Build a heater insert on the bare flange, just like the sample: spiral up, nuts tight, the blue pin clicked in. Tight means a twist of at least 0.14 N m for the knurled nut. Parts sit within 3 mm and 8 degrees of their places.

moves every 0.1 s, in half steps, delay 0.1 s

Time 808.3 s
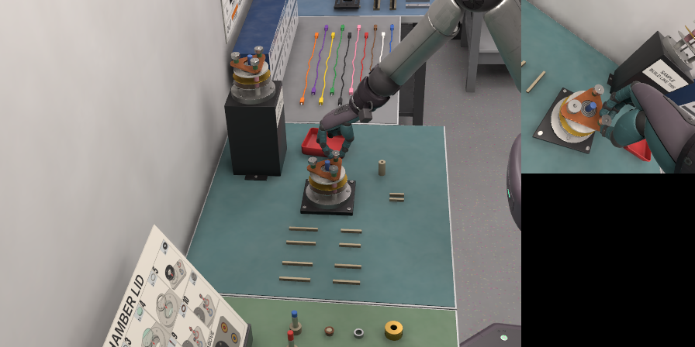C537 R526765624499600499404499529011t511533624i524558625m506561625r490542556l478542551e592644582

R502498501500500500500t513531487i496485494
hold
Rt514531486
hold
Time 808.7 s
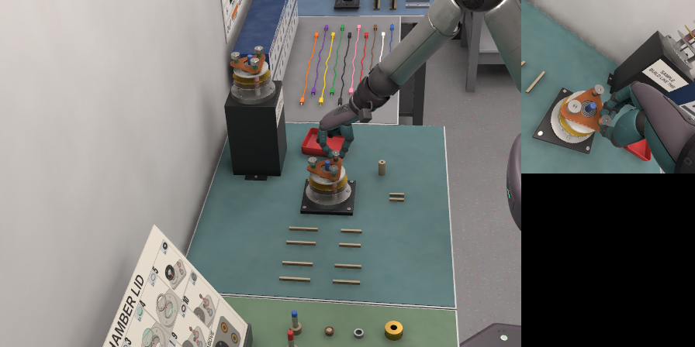C537 R526765624499600499404499529012t512533624i523559625m506561625r490542556l478542551e592644582

hold
hold
hold
Rt515532486
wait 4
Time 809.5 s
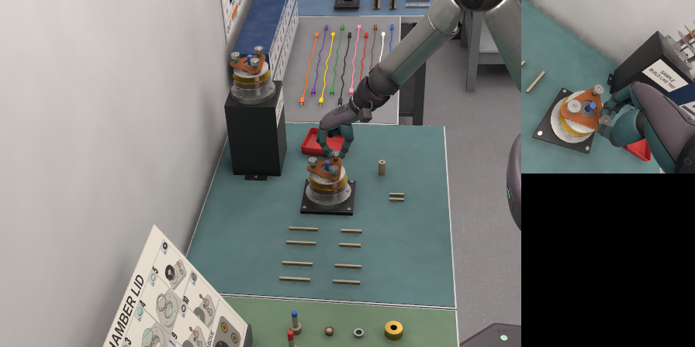C537 R525765624498600499404499529002t526541622i522558625m506560625r490542556l478542551e592644582

Rt493521490i499486494m499486493
Rt491510495i499486494m499487494
hold
Rt492511495i498485494m500487494
Rm500486493
